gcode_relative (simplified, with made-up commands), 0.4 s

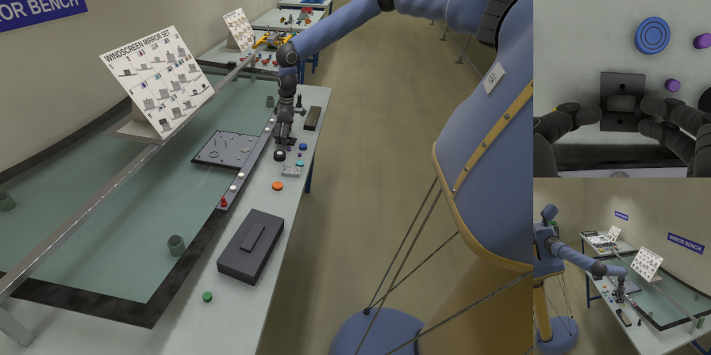R 607 -568 13, 0 0 -100, 11 99 0, 45, tips 0 -36 159, 15 31 160, -15 31 160. Base. Camera 444 540 701, 17 -76 -63, -98 -22 0

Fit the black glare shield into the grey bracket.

G91 G1 X24.7 Y14.4 Z48.5 A0.1 B-0.1 C0.2 S30.2
